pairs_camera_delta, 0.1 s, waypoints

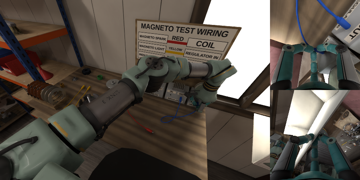R 621 101 160, 0 75 66, -40 61 -68, 0, tips 0 -11 146, 4 2 146, -5 2 145. L 328 87 596, 5 67 74, -60 -57 56, 10, tips 0 14 135, 11 -7 131, -8 -9 133. Base. Head 23 42. Camera 507, 0 -75 -67

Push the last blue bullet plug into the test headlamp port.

R: position x=+0 y=-1 z=+0 rotation rx=+0.2 ry=-0.3 rz=+0.2 grip=+33 thumb thumb_x=+0 thumb_y=+25 thumb_z=-17 index index_x=-31 index_y=-18 index_z=-30 middle middle_x=+30 middle_y=-17 middle_z=-29 | L: position x=+3 y=-6 z=+5 rotation rx=+2.1 ry=+0.9 rz=-0.6 grip=-10 thumb thumb_x=+0 thumb_y=-12 thumb_z=-9 index index_x=-11 index_y=+7 index_z=-8 middle middle_x=+12 middle_y=+11 middle_z=-11 | base forward=+0 left=+0 turn_left=-0.1 | head pan=-0.1 tilt=+0.0
